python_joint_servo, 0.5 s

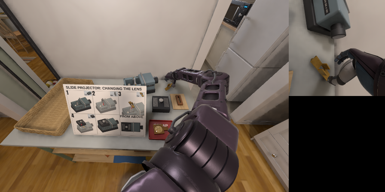R joints 16 82 -42 57 91 -19 -31, 389 -686 67, -2 -45 -89, 100 -5 1, 46, tips 13 10 104, 20 68 106, 5 69 106, -8 34 56, -18 33 50. Torso joints 671. Base. Head -48 47. Camera 103 -63 611, 45 -50 -74, -74 -67 0
arm.servo_j([0.275, 1.424, -0.738, 0.991, 1.586, -0.328, -0.544])
arm.gripper.move(0.046)
arm.move_thumb(0.013, 0.010, 0.104)
arm.move_index(0.020, 0.068, 0.106)
arm.move_middle(0.005, 0.069, 0.106)
arm.move_ring(-0.008, 0.034, 0.056)
arm.move_little(-0.018, 0.033, 0.050)
torso.move(0.671)
base.move(0.000, 0.000, 0.000)
head.move(-0.835, 0.828)

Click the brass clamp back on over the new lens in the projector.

arm.servo_j([0.293, 1.301, -0.699, 0.851, 1.653, -0.331, -0.735])
arm.gripper.move(0.047)
arm.move_thumb(0.013, 0.009, 0.104)
arm.move_middle(0.005, 0.068, 0.106)
arm.move_ring(-0.008, 0.034, 0.055)
